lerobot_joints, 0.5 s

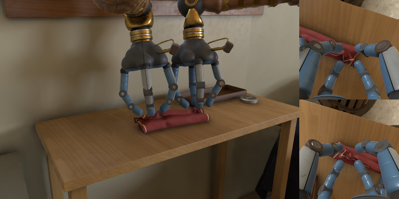R joints -5 31 -71 72 42 -89 -11, 408 196 823, -24 -1 -97, 17 98 -5, 45, tips 0 -32 179, 32 0 179, 0 32 179, -32 0 179. L joints -69 -30 57 104 32 -99 5, 382 338 823, -23 -8 -97, -96 17 21, 45, tips 0 32 179, 33 0 179, 0 -33 179, -32 0 179. Torso joints 579. Base. Camera -301 459 1059, 94 -16 -29, -17 -98 -1
{"right_j1.pos": -5.4, "right_j2.pos": 30.8, "right_j3.pos": -71.0, "right_j4.pos": 72.0, "right_j5.pos": 42.1, "right_j6.pos": -89.0, "right_j7.pos": -10.5, "right_grip.pos": 23, "right_thumb_x.pos": 0.0, "right_thumb_y.pos": -32.5, "right_thumb_z.pos": 179.0, "right_index_x.pos": 32.2, "right_index_y.pos": -0.1, "right_index_z.pos": 178.6, "right_middle_x.pos": -0.2, "right_middle_y.pos": 32.2, "right_middle_z.pos": 178.6, "right_ring_x.pos": -31.9, "right_ring_y.pos": -0.1, "right_ring_z.pos": 179.1, "left_j1.pos": -69.2, "left_j2.pos": -29.7, "left_j3.pos": 57.4, "left_j4.pos": 104.0, "left_j5.pos": 32.2, "left_j6.pos": -98.7, "left_j7.pos": 5.2, "left_grip.pos": 23, "left_thumb_x.pos": 0.0, "left_thumb_y.pos": 32.1, "left_thumb_z.pos": 179.2, "left_index_x.pos": 32.7, "left_index_y.pos": 0.0, "left_index_z.pos": 178.7, "left_middle_x.pos": 0.0, "left_middle_y.pos": -32.6, "left_middle_z.pos": 178.9, "left_ring_x.pos": -32.1, "left_ring_y.pos": 0.1, "left_ring_z.pos": 178.7, "t1.pos": 578.8, "forward.pos": 0.0, "left.pos": 0.0, "turn_left.pos": 0.0}

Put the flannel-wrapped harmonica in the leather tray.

{"right_j1.pos": -2.8, "right_j2.pos": 27.4, "right_j3.pos": -72.5, "right_j4.pos": 76.6, "right_j5.pos": 39.9, "right_j6.pos": -91.1, "right_j7.pos": -8.9, "right_grip.pos": 23, "right_thumb_x.pos": 0.0, "right_thumb_y.pos": -31.4, "right_thumb_z.pos": 178.9, "right_index_x.pos": 32.5, "right_index_y.pos": -0.1, "right_index_z.pos": 178.6, "right_middle_x.pos": -0.3, "right_middle_y.pos": 32.5, "right_middle_z.pos": 178.5, "right_ring_x.pos": -32.3, "right_ring_y.pos": -0.5, "right_ring_z.pos": 179.0, "left_j1.pos": -64.6, "left_j2.pos": -32.2, "left_j3.pos": 51.6, "left_j4.pos": 106.9, "left_j5.pos": 33.1, "left_j6.pos": -98.3, "left_j7.pos": 6.7, "left_grip.pos": 23, "left_thumb_x.pos": 0.0, "left_thumb_y.pos": 31.6, "left_thumb_z.pos": 179.4, "left_index_x.pos": 31.7, "left_index_y.pos": 0.0, "left_index_z.pos": 178.7, "left_middle_x.pos": -0.1, "left_middle_y.pos": -32.5, "left_middle_z.pos": 178.7, "left_ring_x.pos": -32.0, "left_ring_y.pos": 0.3, "left_ring_z.pos": 178.3, "t1.pos": 578.8, "forward.pos": 0.0, "left.pos": 0.1, "turn_left.pos": 0.0}
